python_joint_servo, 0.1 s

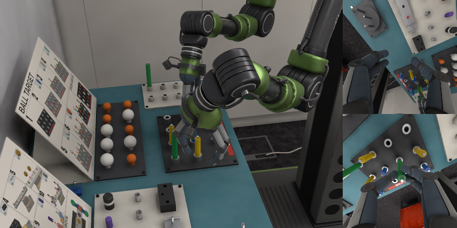R joints -43 17 97 14 -76 160, 462 164 117, 0 0 -100, -45 -89 0, 5, tips 0 -12 144, 12 10 146, -12 11 146. L joints 42 22 106 41 -110 126, 489 501 207, 0 0 -100, 84 -54 0, 48, tips 0 33 146, 12 -32 147, -12 -32 147. Torso joints 697. Base. Camera 616 1215 843, -7 -81 -59, -99 12 -4
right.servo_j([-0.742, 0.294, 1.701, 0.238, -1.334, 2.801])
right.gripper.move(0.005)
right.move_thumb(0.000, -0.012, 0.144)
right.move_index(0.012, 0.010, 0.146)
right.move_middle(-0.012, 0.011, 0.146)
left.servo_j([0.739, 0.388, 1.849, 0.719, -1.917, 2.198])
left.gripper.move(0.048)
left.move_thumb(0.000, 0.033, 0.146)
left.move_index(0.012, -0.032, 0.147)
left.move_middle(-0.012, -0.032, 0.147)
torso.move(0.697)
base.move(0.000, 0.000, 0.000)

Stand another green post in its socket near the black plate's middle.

right.servo_j([-0.742, 0.292, 1.669, 0.240, -1.301, 2.793])
right.gripper.move(0.000)
right.move_thumb(0.000, -0.004, 0.142)
right.move_index(0.012, 0.004, 0.144)
right.move_middle(-0.012, 0.004, 0.144)
